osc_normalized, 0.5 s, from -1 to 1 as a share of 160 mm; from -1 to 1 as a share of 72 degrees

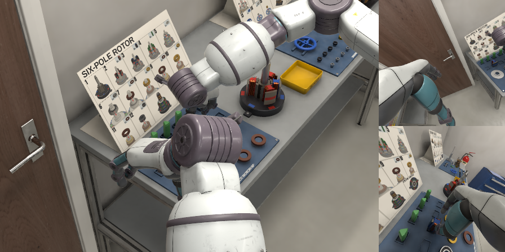R 781 -157 106, 12 -1 -99, -16 -99 0, 20, tips 21 30 153, 22 86 154, 9 55 92. L 585 356 437, 0 0 -100, -100 0 0, 119, tips 21 14 152, 30 -130 154, 6 -130 154. Camera 219 852 1242, 36 -60 -72, -86 -51 0

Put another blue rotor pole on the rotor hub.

[0.017, -0.005, -0.230, 0.000, 0.000, 0.000, 0.87, 0.002, 0.061, 0.000, 0.009, -0.055, 0.000, 0.000, 0.000, 0.000, 0.000, 0.001, 0.000, 0.000, 0.000, 0.000, -1.00, 0.000, 0.000, 0.000, 0.000, 0.000, 0.000, 0.000, 0.000, 0.000]
